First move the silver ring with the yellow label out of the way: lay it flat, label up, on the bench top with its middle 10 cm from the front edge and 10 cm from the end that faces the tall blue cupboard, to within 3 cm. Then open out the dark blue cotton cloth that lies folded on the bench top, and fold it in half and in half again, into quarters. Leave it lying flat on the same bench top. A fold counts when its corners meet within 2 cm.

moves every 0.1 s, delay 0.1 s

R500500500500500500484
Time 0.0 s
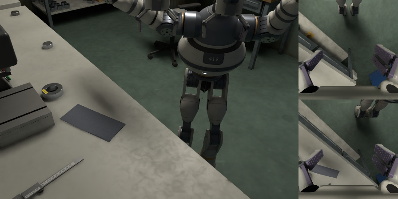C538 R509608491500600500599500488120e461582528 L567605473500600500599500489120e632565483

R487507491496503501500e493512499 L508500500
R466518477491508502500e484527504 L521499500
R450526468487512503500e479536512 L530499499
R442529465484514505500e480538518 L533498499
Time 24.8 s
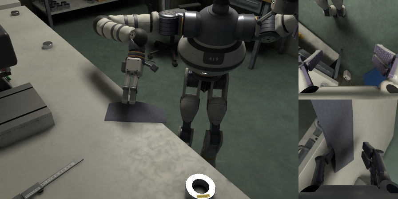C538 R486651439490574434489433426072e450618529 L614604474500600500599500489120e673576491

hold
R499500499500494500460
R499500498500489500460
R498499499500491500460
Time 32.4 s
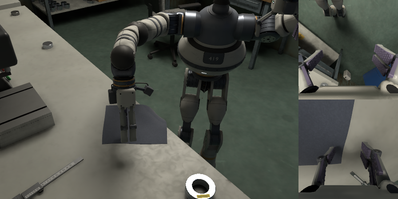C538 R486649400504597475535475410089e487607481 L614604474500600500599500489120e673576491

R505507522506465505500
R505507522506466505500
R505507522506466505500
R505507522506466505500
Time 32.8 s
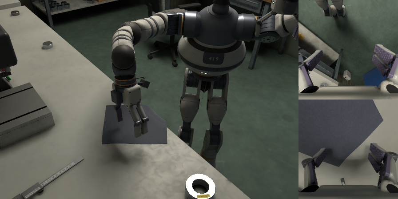C538 R488652408506599485575485435104e481607484 L614604474500600500599500489120e673576491

R505507522507465505500e493504504
R504507521507466505500
R505508521507465505500
R504507519506467505500
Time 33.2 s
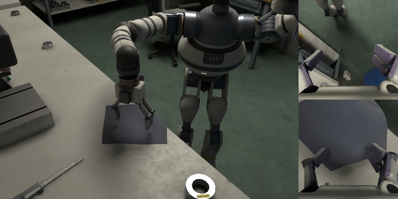C538 R490655417504600495597495476104e478608486 L614604474500600500599500489120e673576491

R503509514504477503500
R502511508502489501500
R500513504501497500500
R500512501501499500500
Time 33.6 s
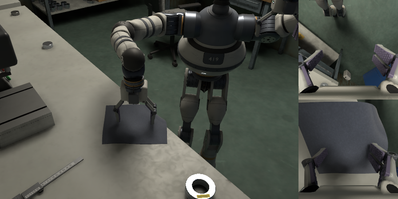C538 R491658421500600499600500503104e476609487 L614604474500600500599500489120e673576491

R500507500
hold
R500503500
hold
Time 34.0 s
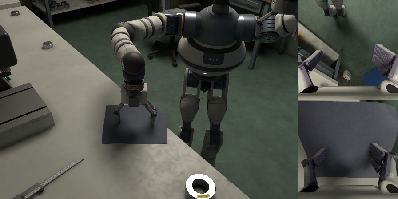C538 R491660422500600500600500503104e476610487 L614604474500600500599500489120e673576491

hold
R495503505500490500500e494505505
R489503511500479500500e487505511
R483503516500469500500e483504515
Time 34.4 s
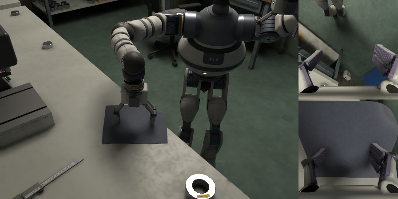C538 R490660423500600500599500512104e474610489 L614604474500600500599500489120e673576491

R481503518501465500500e482504517
R482503517501466500500
R485503515500472500500
R490502509500483501500
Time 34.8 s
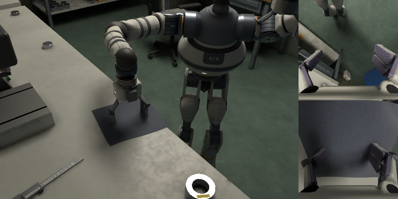C538 R483660429501600500584499554104e467611495 L614604474500600500599500489120e673576491

R495503504501493501500
hold
hold
hold
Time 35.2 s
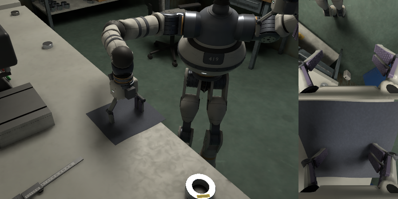C538 R482660430500600500579500562104e467611496 L614604474500600500599500489120e673576491

R501488503499500501490
R504475508497500504490
R512472519492500511460
R521480531487500518460e484492525
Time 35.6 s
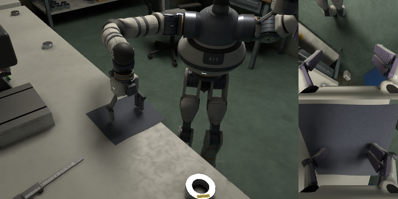C538 R483654432497600497578505562098e465607499 L614604473500600500599500489120e673576491

R525487538484500521470e485496524
R526488539483500522500e492489517
R525489537485500520500e500479509
R516493524491500513500
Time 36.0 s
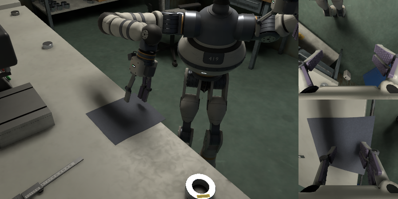C538 R492648447469591474572541557060e461603507 L614604474500600500599500489120e673576491

R507498510
R500501501
hold
hold
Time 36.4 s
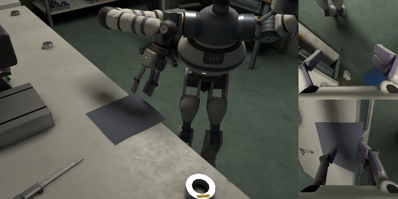C538 R495647451462587469568549554060e461601507 L614604474500600500599500489120e673576491

R507505507497501504500e504495496
R511511513494501508500e508490493
R509519510495500507500e508490493
R502526503498500503500e504498495
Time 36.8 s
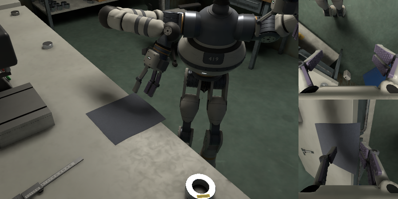C538 R498650454456583465565556551060e463598505 L614604474500600500599500489120e673576491

R495528497e500506497
R492521494
R490512493
R489501491
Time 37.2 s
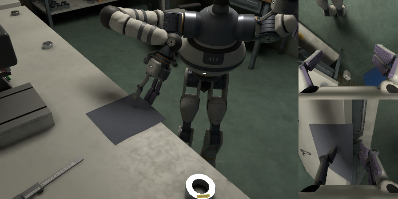C538 R496660453454582465565557550060e463601505 L614604474500600500599500489120e673576491

R489493492
R491489494
R494485495
R495485496
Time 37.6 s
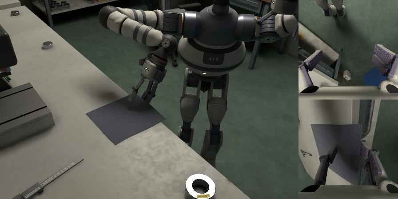C538 R492657450455582465565557551060e462600507 L614604474500600500599500489120e673576491

R497490498
hold
hold
hold
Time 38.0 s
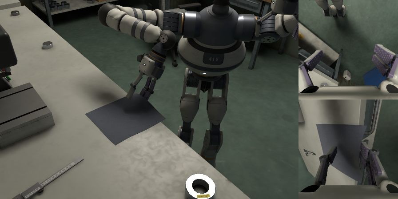C538 R491654449455582465565557550060e461599508 L614604474500600500599500489120e673576491

hold
R500500500500500500460
R500500500500500500460
R500500500500500500460
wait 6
R500500500500500500460
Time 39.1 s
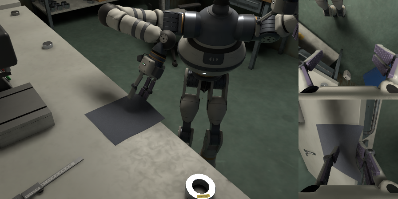C538 R491654449455582465565557550022e461599508 L614604474500600500599500489120e673576491

R500500500500500500477
hold
hold
hold
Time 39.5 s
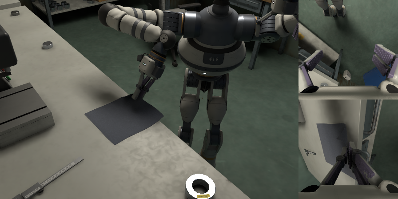C538 R491653449455582464564558550002e461599508 L614604474500600500599500489120e673576491

hold
hold
hold
hold
R498490498508499490500
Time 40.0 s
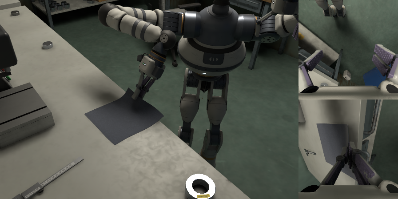C538 R491653449455582464564558550002e462599508 L614604474500600500599500489120e673576491

R495478496517498480500
R488470490523499471500
R481469485523499469500e505499494
R475471479517500475500e510499484
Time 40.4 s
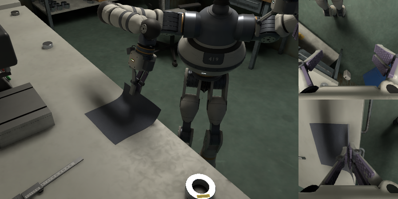C538 R486643446486599490576517562002e461597509 L614604474500600500599500489120e673576491

R471475477510500485500
R468484475503500496500
R468497474499500503500
R470511475497500506500
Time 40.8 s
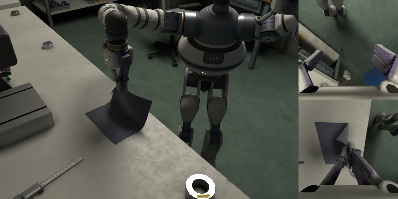C538 R475636436500600499577501563002e467596502 L614604474500600500599500489120e673576491

R474520479497500506500
R480526486497500505500
R487525491497500504500
R493517496
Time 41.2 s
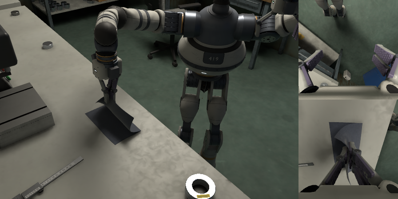C538 R467645430495600495577507563002e468599499 L614604474500600500599500489120e673576491

R498508499
hold
hold
R500500500
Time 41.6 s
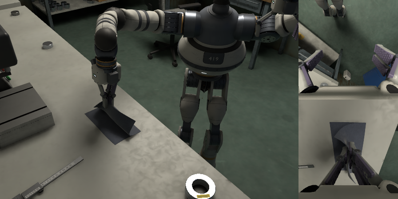C538 R466647429494600494577508563002e467600499 L614604474500600500599500489120e673576491

hold
hold
hold
R500500500500500500540
